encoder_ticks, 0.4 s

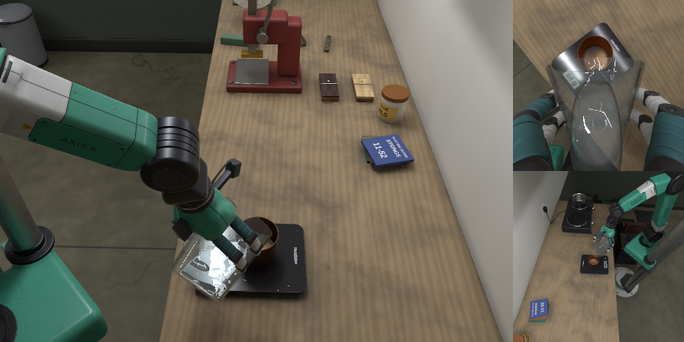R joints -59 9 117 13 42 40, 246 381 168, -1 28 -96, 99 16 3, 104, tips 18 -62 148, 18 58 147, -18 56 147, -18 -59 147. Torso joints 768. Camera 636 90 799, -52 50 -69, 69 73 0
1379,2152,3375,2200,2520,2507,104,18,-62,148,18,58,147,-18,56,147,-18,-59,147,768

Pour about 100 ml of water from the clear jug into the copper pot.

1376,2155,3364,2187,2535,2522,90,18,-32,148,17,9,142,-19,10,141,-19,-11,142,769
